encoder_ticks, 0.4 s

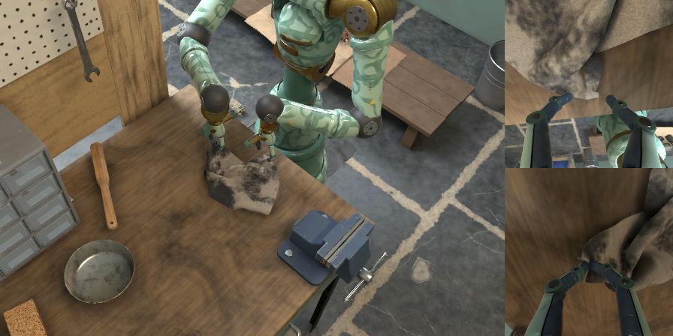R joints 45 13 -63 92 43 -100 -23, 356 9 879, 0 0 -100, 7 100 0, 0, tips 0 -4 97, 0 6 97. L joints 9 24 -35 120 25 -110 122, 269 103 855, 0 0 -100, -20 -98 0, 34, tips 0 23 96, 0 -22 97. Torso joints 451. Camera 919 584 1904, -46 -36 -81, -68 73 6
2563,2195,1329,3091,2542,906,1787,0,0,-4,97,0,6,97,2155,2322,1650,3413,2330,801,3439,34,0,23,96,0,-22,97,451

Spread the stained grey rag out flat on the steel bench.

2563,2194,1329,3091,2542,906,1787,0,0,12,88,0,-16,84,2138,2318,1644,3377,2310,845,3439,34,0,22,96,0,-22,97,451
